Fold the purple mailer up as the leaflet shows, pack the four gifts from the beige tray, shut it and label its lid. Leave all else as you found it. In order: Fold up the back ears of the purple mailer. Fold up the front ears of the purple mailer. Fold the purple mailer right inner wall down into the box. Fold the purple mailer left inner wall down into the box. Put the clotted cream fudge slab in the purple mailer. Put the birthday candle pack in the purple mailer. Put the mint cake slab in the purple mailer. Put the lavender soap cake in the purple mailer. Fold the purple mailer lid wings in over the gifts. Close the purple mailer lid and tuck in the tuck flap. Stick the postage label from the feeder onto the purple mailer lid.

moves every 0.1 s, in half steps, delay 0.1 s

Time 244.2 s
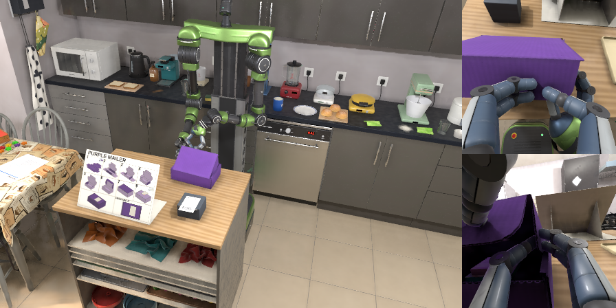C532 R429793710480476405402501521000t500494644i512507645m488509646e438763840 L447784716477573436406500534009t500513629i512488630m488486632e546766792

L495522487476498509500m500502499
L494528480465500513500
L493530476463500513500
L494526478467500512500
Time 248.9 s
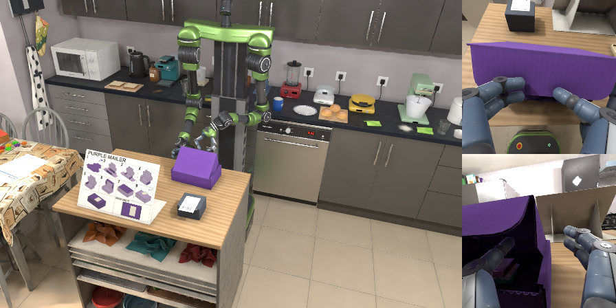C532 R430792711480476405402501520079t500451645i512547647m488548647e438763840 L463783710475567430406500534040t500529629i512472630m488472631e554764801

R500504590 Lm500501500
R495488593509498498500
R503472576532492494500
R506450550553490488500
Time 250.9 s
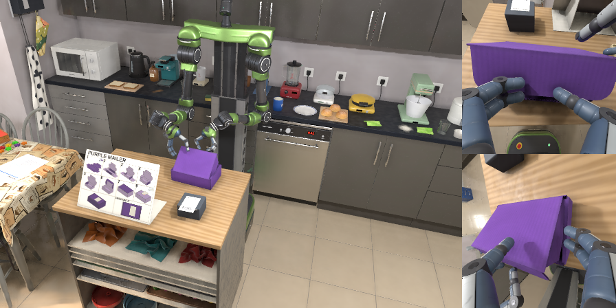C532 R430780699540586467417549525079t500451645i512547647m488548647e426763798 L463783710475567430406500534040t500529630i512472630m488472631e554764801

R502516482517494487500
R501504494
Lm500501500
hold
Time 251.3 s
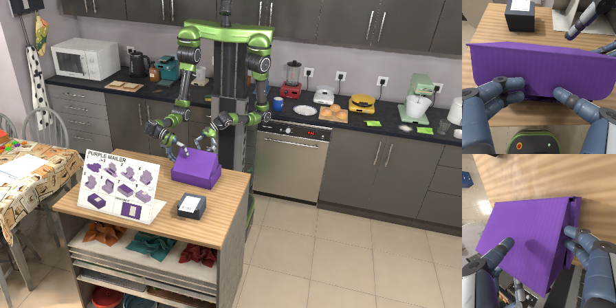C532 R431784694551584482421554528079t500451645i512547647m488548647e421760788 L462783710475567430406500534040t500529630i512472630m488472631e554764801

hold
R502516500501500504500 L491500504498500502500
R504530499 L484502507493500503500
R504542499503500507500 L477502512491500502500t500501500
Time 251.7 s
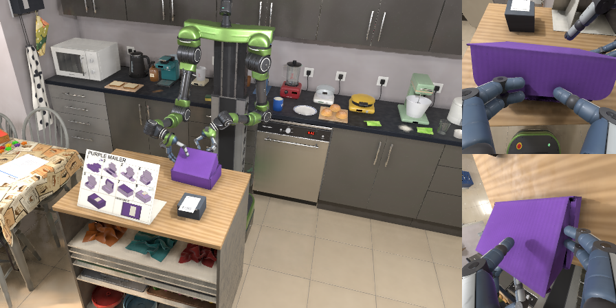C532 R431785694551584482421554529079t500451645i512547647m488548647e421760788 L462783710475567430406500534040t500529630i512472630m488472631e554764801

R504542501502500509500 L477504512491500502500
R504536503 L479502512493500503500
R504526503501500506500 L484502509493500503500
Lt500499500
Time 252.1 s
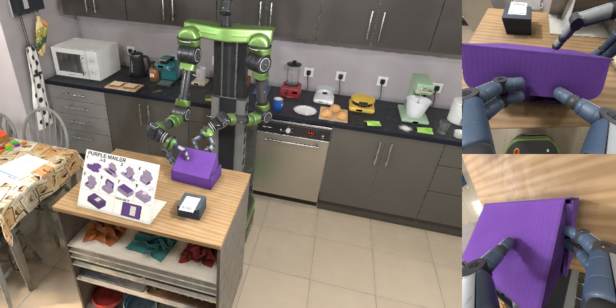C532 R431791694547587483418550529078t500450645i512546647m488546647e422760788 L458783712474563427406500534041t500530630i512472630m488472631e555764800

Ri500505500m500504500 Lm500499500
Rt500501500i500506500m500506500
Ri500508501m500507501
Rt500502500i500509501m500509501
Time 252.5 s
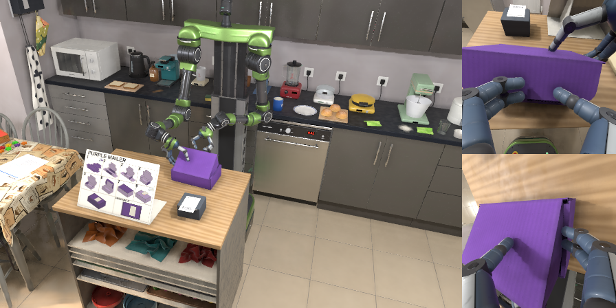C532 R431791694544588483417547530076t500450645i512543646m488543646e422760788 L457784713473562426406500534040t500529630i512472630m488472630e556764800

Ri500510501
Ri500510501m500510501
R504518501i500511501m500511502
Ri500512501 L499500496
Rt500501501i500512501m500512501
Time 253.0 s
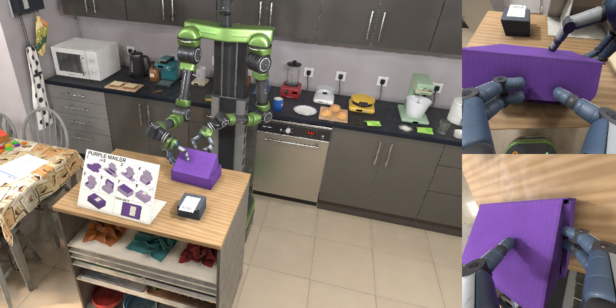C532 R431791694544588483417547530076t500451645i512544646m488544646e422760788 L457783713473562426406500534040t500529630i512472630m488472630e556764800

Ri500513500m500513500
Ri500514500
Rm500514500
Ri500515500m500514500 Lm500499501
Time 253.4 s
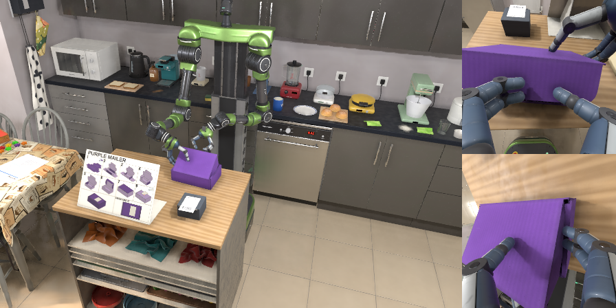C532 R431791694544588484417547530076t500452646i512545647m488545646e422760788 L457783713473562426406500534040t500529630i512472630m488472630e556764800

Rm500515500
R504522501500500498500t500500499i500515499 L498512491
R504522499502500500500i500516499m500515500 L494530480495500503500
R504524499503500505500t500499499m500515500 L489542471487500505500
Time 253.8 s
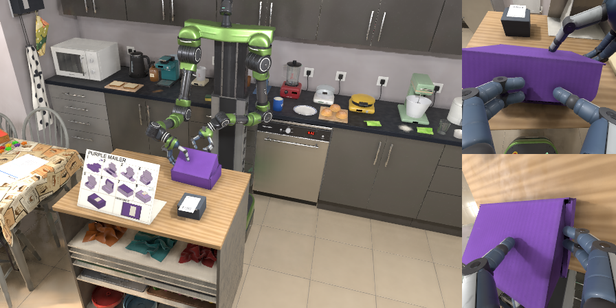C532 R431791694543589483417547530077t500452646i512546647m488546647e422760788 L457784712473562426406500534040t500529630i512472630m488472630e555764800

R504524499503500505500t500499500i500516499m500515500 L486542469473502511500
R504524501501500504500m500516500 L489532473471500511500
R502524500i500516499 L495520483478500506500t500501500
R500524502500500498500i500516499m500516499 Lt500501500
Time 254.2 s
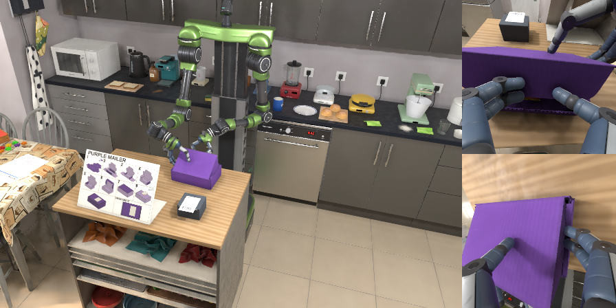C532 R432791694539591485414542531079t500451645i512547647m488547647e423760787 L456790708470552420406499535040t500528629i512472630m488472631e556764800

Lm500500499
Li500498502
hold
Rm500516499 L497504495500500500500
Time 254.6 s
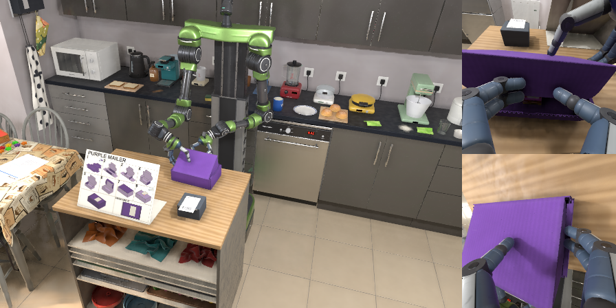C532 R432791694538592486414540531079t500451645i512548647m488547647e423760787 L456790707470547417406500534040t500529629i512473629m488472630e556763801

R500526500502500502500 L495510497498500502500i500497503
R501528496506500509500 L495518497495500503500t500500501
R503532496509500516500 L496524499493500503500
R503532496509500518500m500517498 L498526500493500503500i500497503
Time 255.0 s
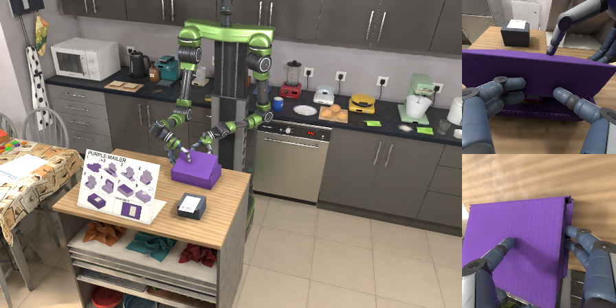C532 R432792693533594487412535532083t500450645i512552647m488550647e424760787 L456792708469545416406500534040t500529630i512473630m488472630e557763801

R503520496t500504501i500501500m500503500 L496518499i500497502
R504508503502498509500t500517500i500484501m500483501
Rt500528497i500474501m500471501 Lt500501500
R503502507t500532495i500473500m500471499 Li500499501
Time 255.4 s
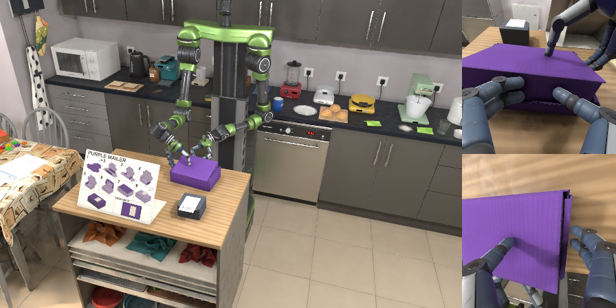C532 R432795692527596490410529533082t500455646i512554647m488554647e425760786 L455795707469543415406500534041t500529630i512470632m488472630e558763801

Rt500519496i500482499m500481499 Li500501500
Rt500516497i500482497m500481497 Li500502499
Rt500507500i500488498m500488498 Li500502498
Rt500502502i500493499m500492499
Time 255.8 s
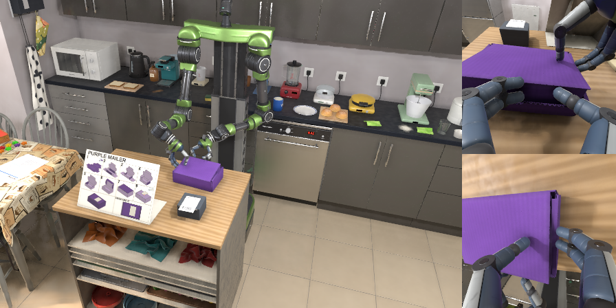C532 R432795693527596490410528533035t500479642i512532646m488531646e425760786 L455795707469543415406500534041t500529629i512471632m488472630e557763801

Rt500498502i500497500 L502500502
Ri500499501
Rt500496502i500500501m500499501
Rt500496502i500501501m500500501 L502498502
Rt500495502i500502501
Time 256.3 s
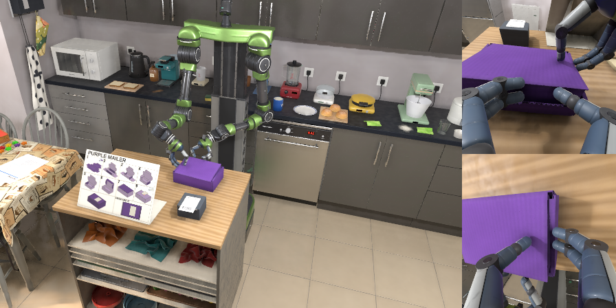C532 R432795693526596490410528533033t500479644i512529646m488529646e425760786 L455795708469543415406500534041t500529630i512472630m488472630e558763801

Rm500501500
L502500502
R504506501501502504500 L504498509
R502506500505502513500t500497501i500500501m500499501 L508496520
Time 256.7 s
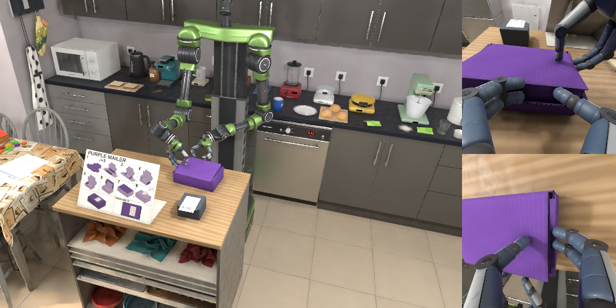C532 R432795693526596490410528533037t500476645i512530646m488529646e425760786 L455795708469543415406500534041t500529630i512472630m488472630e558763801

R502508498508502520500t500496501i500498501m500498501 L512492531
R502510498509502524500i500497501 L515490538
R504510499510502522500i500498500m500498500 L516490540
R504512499508502522500t500497500i500498500 L516490540
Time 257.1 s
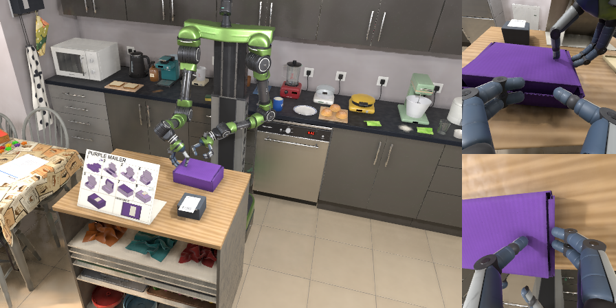C532 R432796693515599494408516535037t500473645i512528647m488528647e426759785 L457794713469543415406500534041t500529630i512472630m488472630e561762802

R505512497506500520500m500499500 L514490540
R504514499506500520500 L514488540
R504514499508500520500t500498501 L515488538
R504516499508500522500t500498501 L517488538
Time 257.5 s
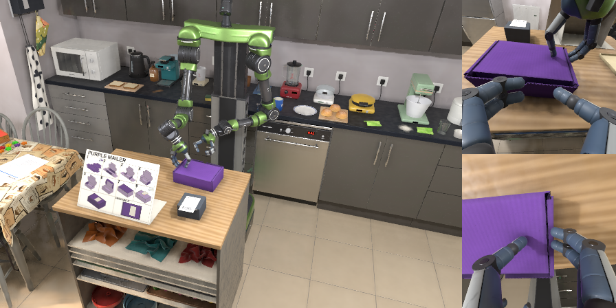C532 R432797693503600498407504535037t500472645i512527646m488526646e428759783 L460792719469543415406500534041t500529630i512472630m488472630e567760804

R504516499507500518500m500500501 L512490531
R502516500505500513500 L508492520
Rt500496502i500499500
R498518502
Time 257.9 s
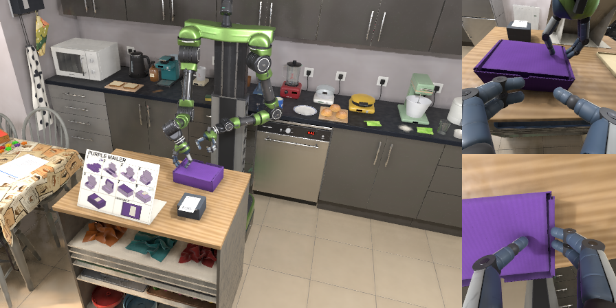C532 R433797692495600501406495535036t500474644i512527647m488527647e429758781 L462790724469543415406500534041t500529630i512472630m488472630e572759804

hold
Rt500494503
Rm500500499
Rt500493503
R498518502504502503500 L496502497
Rt500492503
hold
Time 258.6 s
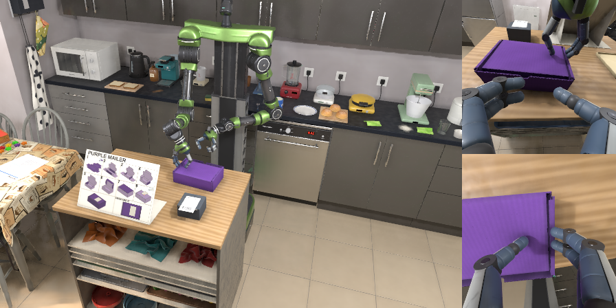C532 R433796692495600501406495535035t500474645i512527647m488527646e429758781 L462790724469543415406500534041t500529630i512472630m488472630e572759804

Rt500491503
R498520502 L498500498
hold
Rt500491503
R498520502t500487502i500504500m500503500 L505500495502500498500
R498516502t500486502 L534494484511498496500
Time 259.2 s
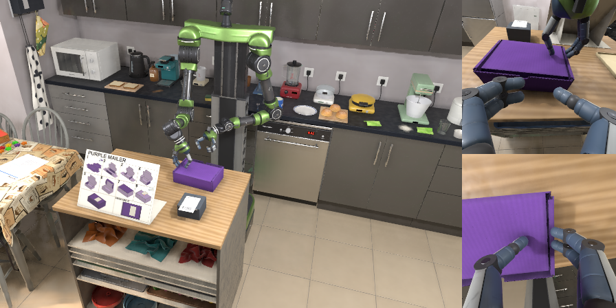C532 R433796692495600501407495535036t500474645i512527647m488527646e429758781 L462790724469543415406500534041t500529630i512472630m488472630e572759804

R498510502t500485502 L567484473522498492500
R500504500t500485502 L591476465530498492500
R502488500 L608470461537498491500
R504470501t500486501 L621464457539498490500
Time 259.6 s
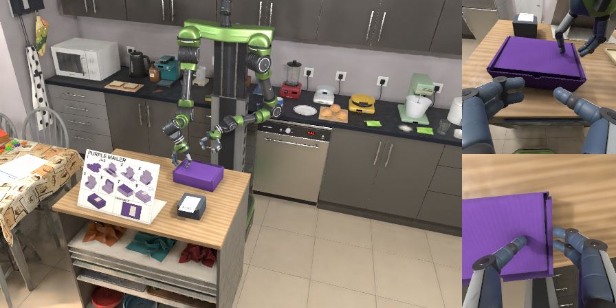C532 R432796692495600501407495535043t500470646i512530647m488530646e429758781 L470789721472552419406500533041t500529630i512472630m488472630e572757812

R494460517496490509500t500492500 L630460453543498488500
R477460544486472520500t500506499 L636458452545498489500
R463470570478458528500t500510499 L643458451547498487500
R454476585473448533500t500510499 L651460451548498485500
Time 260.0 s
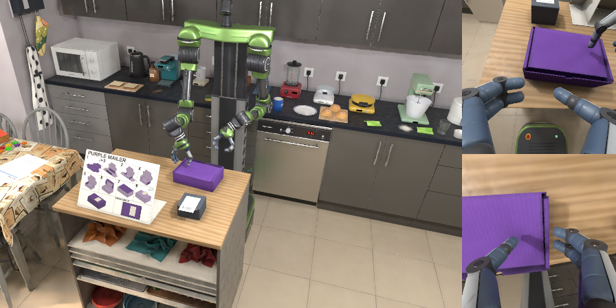C532 R431791694490599499405491530055t500458647i512530647m488530646e430759783 L492783713476571434405497532041t500529630i512472630m488472630e555758823

R453478589470446537500 L646464454546496485500
R453478590470444539500 L624472464537496487500
R453478590469444541500 L589482475526496491500
R451476592469444541500
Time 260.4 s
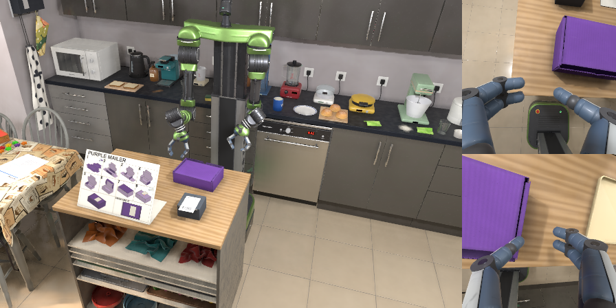C532 R423787708474594476403474504045t500468646i512530647m488530646e431764801 L515777706481587454405496531041t500529630i512472630m488472630e539764805

R448476596470442539500
R446474595472442539500
R444472595476440538500
R443470590478440538500 L500500500
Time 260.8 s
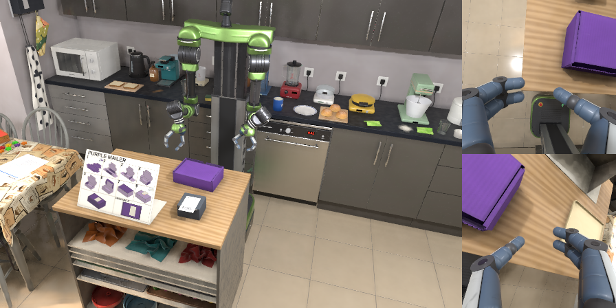C532 R414783723467580450415452479045t500468646i512530647m488530646e435766824 L521776704483590459405496529041t500529630i512472630m488472630e539765799

R448470583481444535500
R462476568486454528500
R474482546490470520500
R487490524496484511500 L502500502
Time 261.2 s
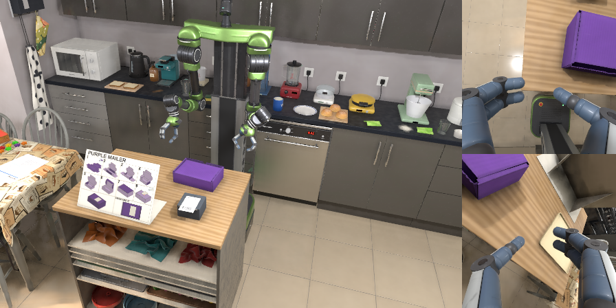C532 R405778736472567431436433462045t500468646i512530647m488530646e444763839 L521776704484590459404496529041t500529630i512472630m488472630e539765799

hold
hold
R500500502
hold
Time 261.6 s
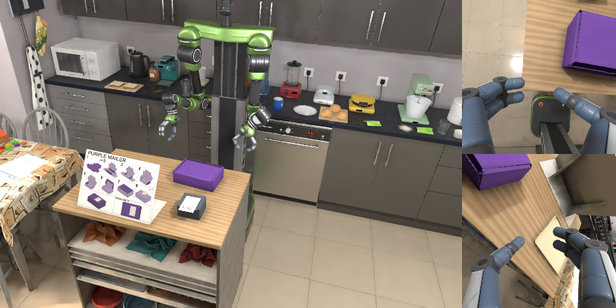C532 R403776739474564427442430459045t500468646i512530647m488530646e447762841 L521776704484590459404496529041t500529630i512472630m488472630e539765799

hold
hold
hold
L501498504
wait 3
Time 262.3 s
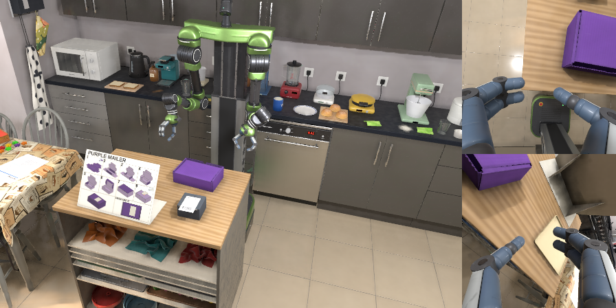C532 R403777739474564428442430459045t500468646i512530647m488530646e447762841 L521776705484590459404496529041t500529630i512472630m488472630e539765799

hold
B501504502
B503511506
L504500501 B505519510
B507527514
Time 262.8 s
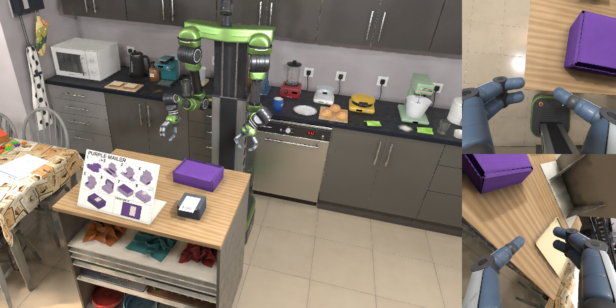C532 R406777737475564427442430458045t500468646i512530647m488530646e449762840 L524776704485590459404496528041t500529630i512472630m488472630e541765798

B509535518
B511543522
B513549525
B514554528
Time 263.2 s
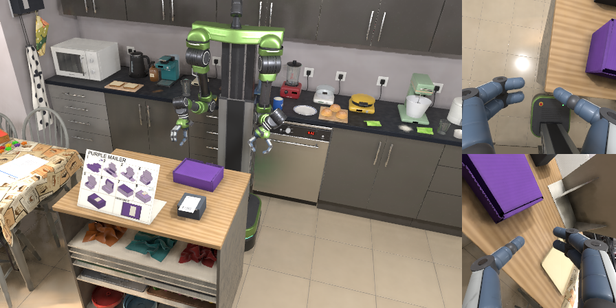C532 R427777723480564426445430455045t500468646i512530647m488530646e461762830 L547776697487590458403496522041t500529630i512472630m488472630e555765793

B514558531
B515562533
B516565534
B516567535
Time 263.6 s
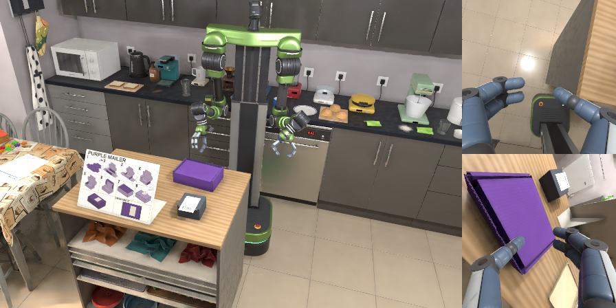C532 R460777704487564424450430450045t500468646i512530647m488530646e483762814 L582776690491590457401496513041t500529630i512472630m488472630e581765786

B516568535
B516567535
B516565534
B515562532
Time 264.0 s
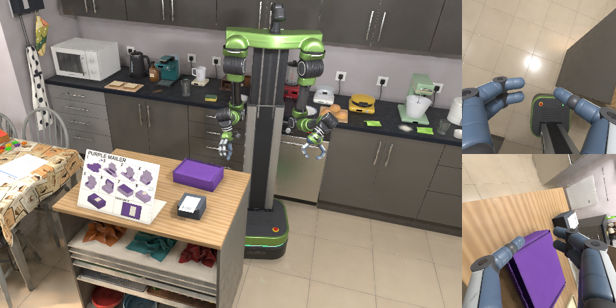C532 R501777686495564423456430444045t500468646i512530647m488530646e511762798 L623776685495590457400496502041t500529630i512472630m488472630e611765782

B514558530
B513553528
B512548526
B511542522
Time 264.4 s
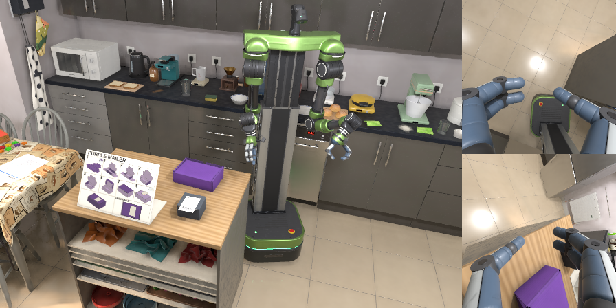C532 R535776676502564423461430441045t500468646i512530647m488530646e537762788 L658776686499590456400496493041t500529630i512472630m488472630e637765780

B509535518
B507527514
B505519510
B503511506
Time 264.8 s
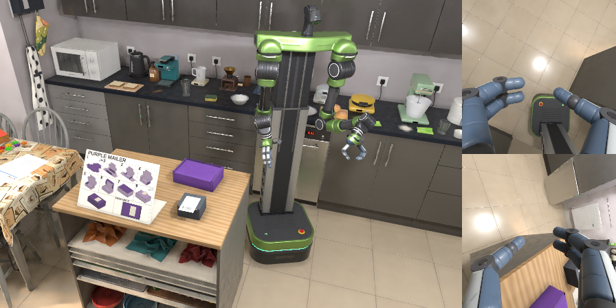C532 R556776671506564423464430439045t500468646i512530647m488530646e553762782 L678777687501590456401496488041t500529630i512472630m488472630e654765781

B502504502
B505501498
B510502494
B516504491
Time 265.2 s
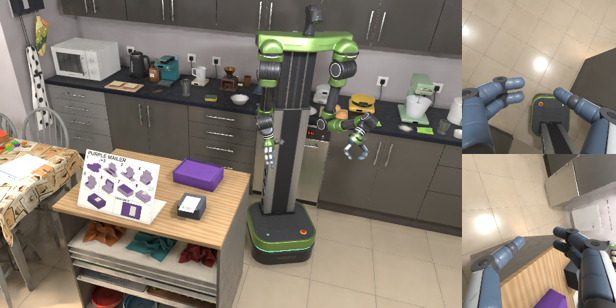C532 R557776670506564423464430439045t500468646i512530647m488530646e556762780 L679776686502590456401496488041t500529630i512472630m488472630e657765780

B522506489
B528507486
B533509483
B538510480
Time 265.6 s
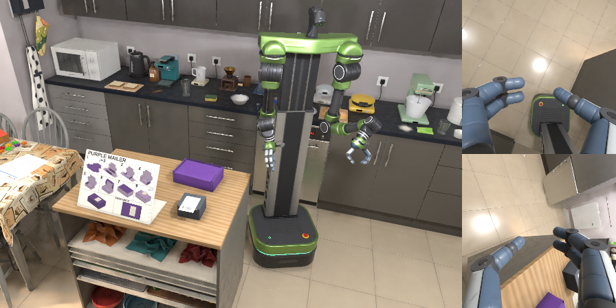C532 R558776661503564423462430440045t500468646i512530647m488530646e560762773 L680776673500590456400496491041t500529630i512472630m488472630e660765769

B543510477
B548511475
B552512473
B555513471
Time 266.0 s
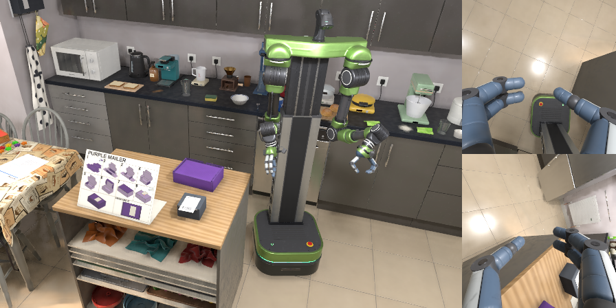C532 R556776646498564423457430443045t500468646i512530647m488530646e566762758 L679776649497590456400496499041t500529630i512472630m488472630e666765748

B558514469
B561515468
B563515467
B564515467
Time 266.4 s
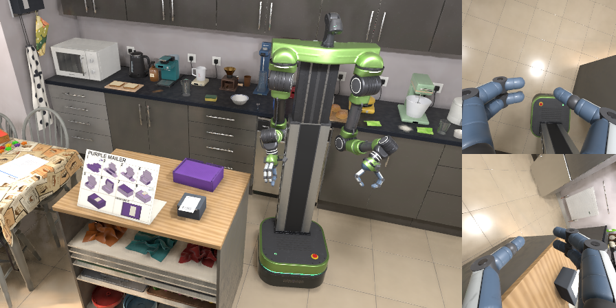C532 R553776626490564424452430447045t500468646i512530647m488530646e573762738 L675776617493590457400496508041t500529630i512472630m488472630e672765717

B565515466
B566515465
B566515465
B566516466
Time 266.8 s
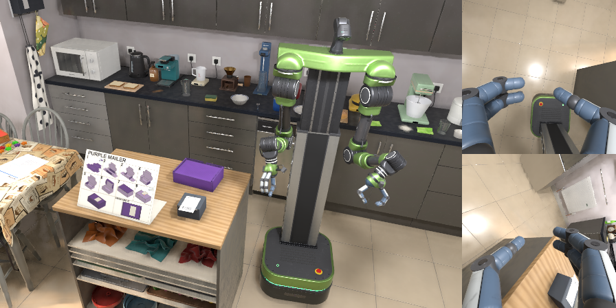C532 R547776604482564425447430453045t500468646i512530647m488530646e579762714 L668776583488590458402496519041t500529630i512472630m488472630e675765683

B565516466
B563515467
B560514469
B557513470
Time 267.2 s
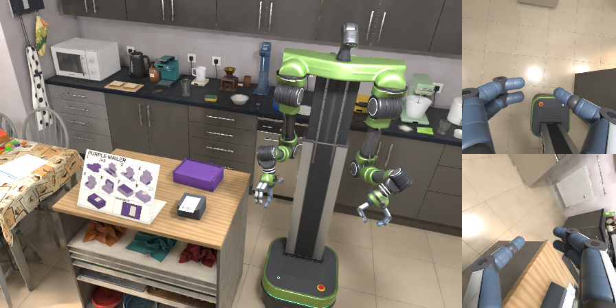C532 R539777584475564427442430458045t500468646i512530647m488530646e582762689 L657776550484590459404496529041t500529630i512472630m488472630e674765649

B554513471
B551512473
B546511476
B542510478
